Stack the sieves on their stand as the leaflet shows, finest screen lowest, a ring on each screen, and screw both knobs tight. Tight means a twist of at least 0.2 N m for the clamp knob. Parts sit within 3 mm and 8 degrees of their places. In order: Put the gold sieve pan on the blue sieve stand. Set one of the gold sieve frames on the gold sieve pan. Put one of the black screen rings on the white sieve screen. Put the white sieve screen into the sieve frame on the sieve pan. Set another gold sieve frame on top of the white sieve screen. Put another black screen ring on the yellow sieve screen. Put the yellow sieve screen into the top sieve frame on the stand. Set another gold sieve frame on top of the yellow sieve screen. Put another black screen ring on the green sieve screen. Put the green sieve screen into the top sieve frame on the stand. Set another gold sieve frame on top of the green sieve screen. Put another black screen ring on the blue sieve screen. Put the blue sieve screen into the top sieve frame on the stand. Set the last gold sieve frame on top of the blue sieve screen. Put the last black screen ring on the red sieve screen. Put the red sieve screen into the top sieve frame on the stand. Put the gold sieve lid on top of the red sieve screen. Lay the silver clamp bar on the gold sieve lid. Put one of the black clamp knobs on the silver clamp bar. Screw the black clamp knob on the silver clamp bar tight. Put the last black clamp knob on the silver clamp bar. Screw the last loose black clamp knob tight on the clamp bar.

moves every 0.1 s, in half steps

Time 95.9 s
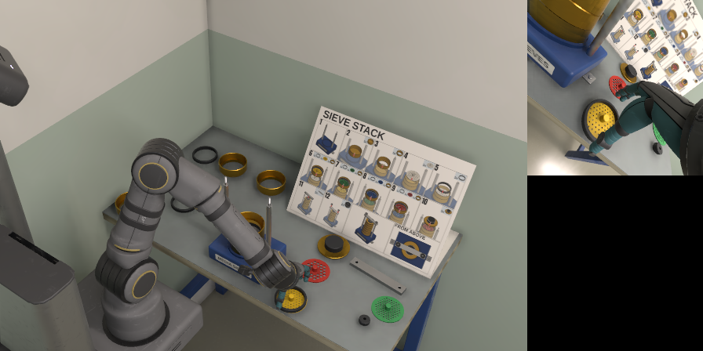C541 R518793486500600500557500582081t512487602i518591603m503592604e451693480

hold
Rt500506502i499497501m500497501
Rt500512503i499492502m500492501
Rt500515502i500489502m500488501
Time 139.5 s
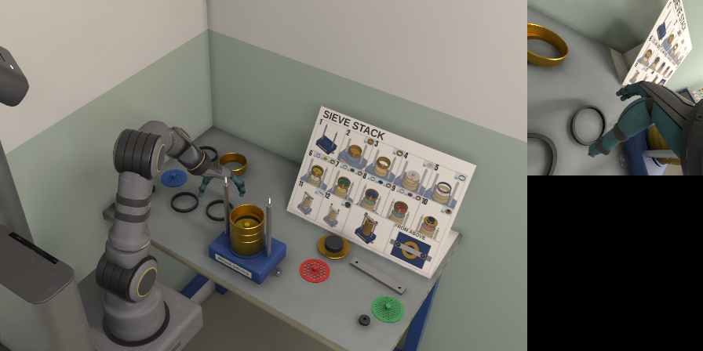C541 R474785561500600500599500511081t513486602i518593602m503593603e441694490

hold
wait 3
R502500501
hold
hold
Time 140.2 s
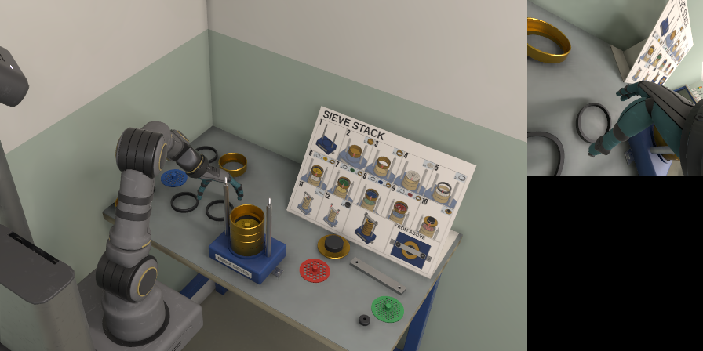C541 R473787561500600500600500510081t513486602i518593602m503593603e442695492

hold
R500518500
R502538501
R502556501
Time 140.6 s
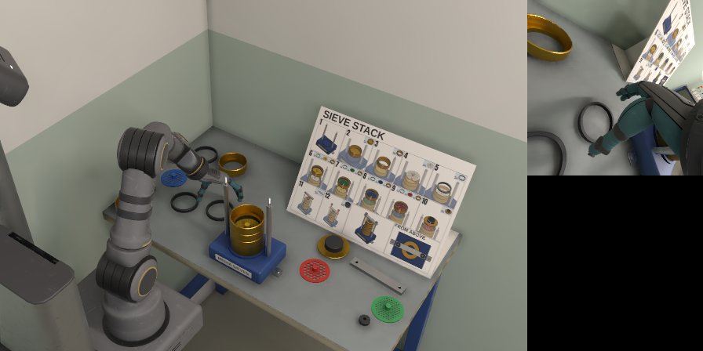C541 R473790562500600500600500510081t513486602i518593602m503593603e442696493

R503560499
R501552498
R501538498
R500524500
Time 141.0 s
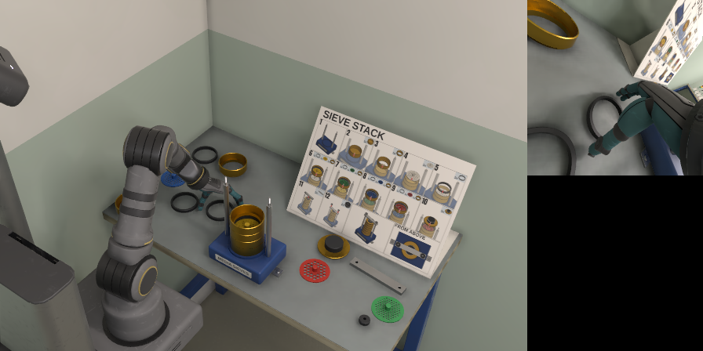C541 R473798561500600500600500510081t513486602i518593602m503593603e444698498

hold
hold
Rt500503501i500496502m500497501
Rt500509503i500491503m500492502
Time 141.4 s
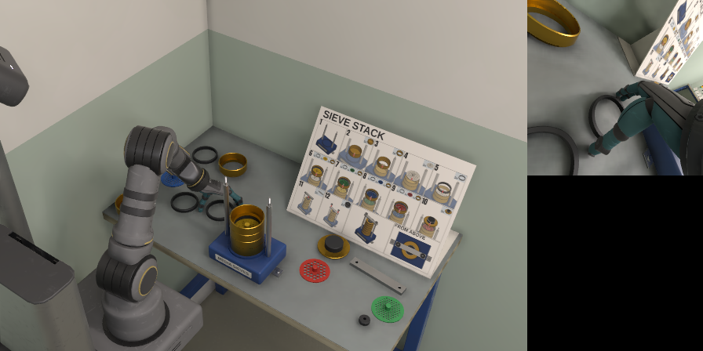C541 R473799562500600500600500510081t513487602i518591603m503592604e444699499

Rt500512503i500488503m500488502
Ri500490501m500489501
Ri500494501m500489501
Rt500495499i499500500m500494500
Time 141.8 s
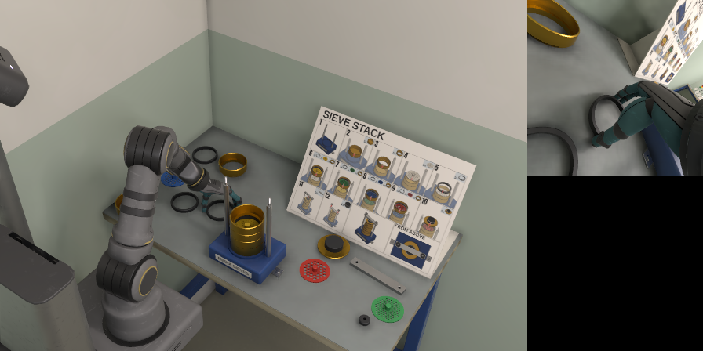C541 R473799562501600500600499510073t513496604i518581605m503583605e444699499

Rt500491497m500494500
hold
Rt500501500i500499500m500499500
Rt500515504i500494501m500497501
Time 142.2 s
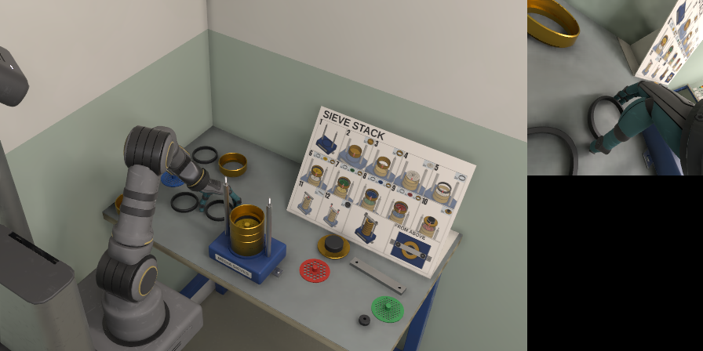C541 R473799562501600500600499510078t513491603i517581605m503580605e444699499

Rt500525504i500488502m500494501
Rt501528502i500486501m500492500
Rt501523501i500485501m500491500
hold
R501500498m501490500
R501498498
R501494498
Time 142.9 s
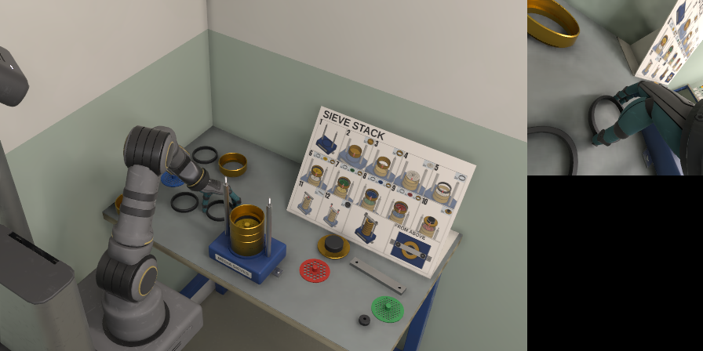C541 R473799561500600500600500510069t513498605i518579606m504580605e444699498

R503488499
R502476501
R503464499
R514448492
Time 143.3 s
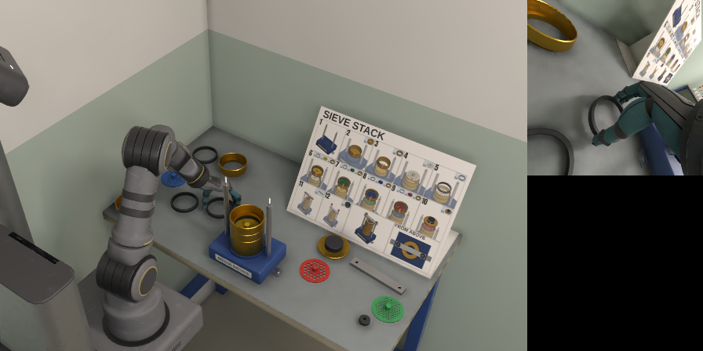C541 R473795562500600500600500510069t513498605i518579606m504580605e443698497

R529432483500498500500
R557418469
R581410456500496500500
R600412444500494500500
